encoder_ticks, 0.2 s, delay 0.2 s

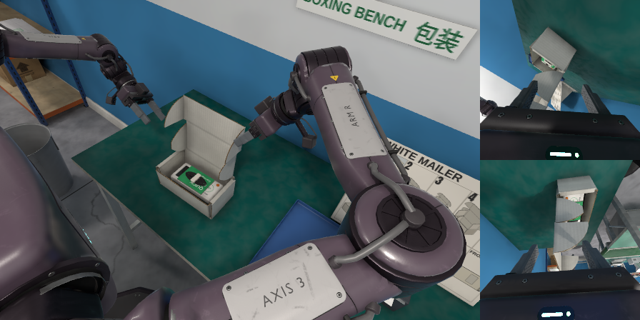R joints 104 29 -96 78 -66 37 54, 554 -15 289, -9 57 -82, -99 -11 3, 80. L joints 92 69 -113 73 -54 65 51, 497 337 156, 4 -86 -51, 82 32 -47, 80. Torso joints 716. Base. Camera 137 -300 732, 55 40 -74, 66 -74 9
3236,2381,961,2941,1292,2470,2665,80,3092,2836,764,2881,1437,2782,2633,80,716,0,0,2048

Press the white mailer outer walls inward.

3120,2468,986,2917,1299,2521,2866,80,2966,2725,813,2714,1325,2899,2987,80,715,0,0,2048
